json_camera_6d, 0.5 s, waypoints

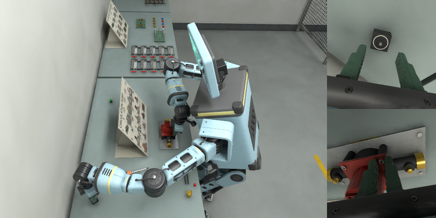R 68 142 1554, -17 62 77, 1 78 -62, 13. L -351 423 1251, -4 71 70, 61 57 -55, 50. Base. Camera 1260, 4 -71 -70
{"right": {"position": [0.068, 0.142, 1.554], "rotation": [0.985, 0.097, 0.140, 0.012, 0.782, -0.623], "gripper": 0.013}, "left": {"position": [-0.351, 0.423, 1.251], "rotation": [0.790, -0.409, 0.457, 0.612, 0.572, -0.546], "gripper": 0.050}, "base": [0.000, 0.000, 0.000]}

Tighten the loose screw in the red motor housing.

{"right": {"position": [0.068, 0.144, 1.556], "rotation": [0.993, 0.081, 0.084, -0.005, 0.752, -0.659], "gripper": 0.000}, "left": {"position": [-0.351, 0.423, 1.252], "rotation": [0.790, -0.409, 0.457, 0.612, 0.572, -0.546], "gripper": 0.050}, "base": [0.000, 0.000, 0.000]}
